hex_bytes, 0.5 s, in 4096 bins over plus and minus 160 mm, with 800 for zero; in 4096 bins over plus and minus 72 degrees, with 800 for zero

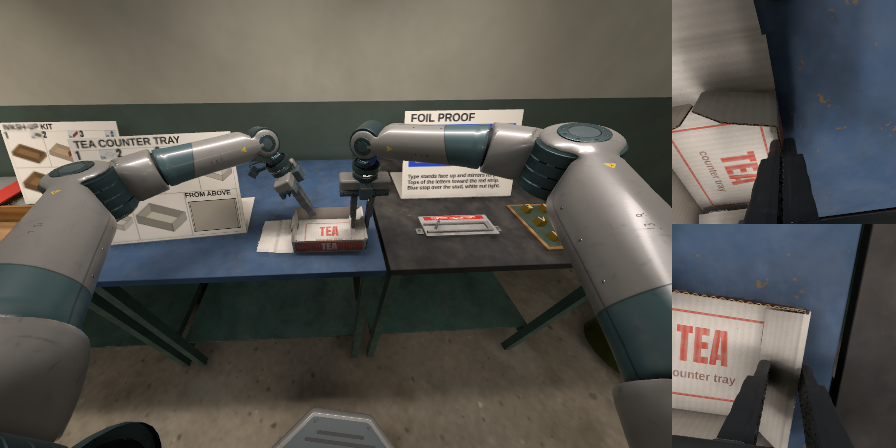R 73 468 502, 0 100 1, 100 0 4, 30. L -79 474 563, 42 91 1, -4 0 100, 1. Base. Head 6 43. Camera 510, 0 69 73, 100 0 0

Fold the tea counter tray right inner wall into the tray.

8078608417FF7FB7FCE3D800800800800800800FFC800800800800800
